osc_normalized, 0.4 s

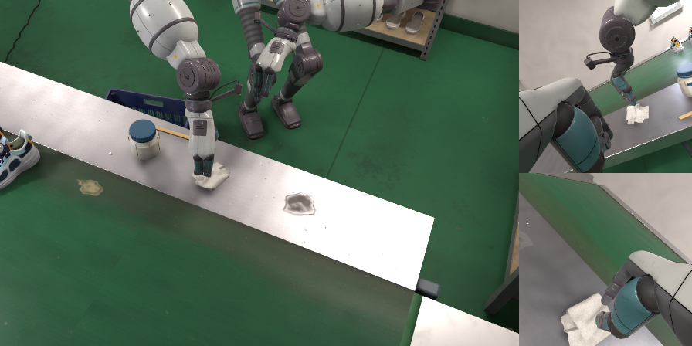R 837 -566 869, -3 4 -100, 91 -42 -4, 4, tips 22 40 153, 24 76 155, 9 54 93. L 711 -367 942, 29 -31 -91, -73 54 -42, 0, tips 30 -54 100, 26 -59 153, 8 -54 93. Camera 1678 -797 1997, -55 25 -80, 37 93 4

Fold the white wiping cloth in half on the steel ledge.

[0.043, -0.092, -0.084, 0.015, 0.048, -0.417, 0.89, 0.000, 0.000, 0.000, 0.000, 0.000, 0.000, 0.000, 0.000, 0.000, 0.161, -0.429, -0.314, -0.113, -0.201, -0.327, 1.00, 0.000, 0.000, 0.000, 0.000, 0.000, 0.000, 0.000, 0.000, 0.000]
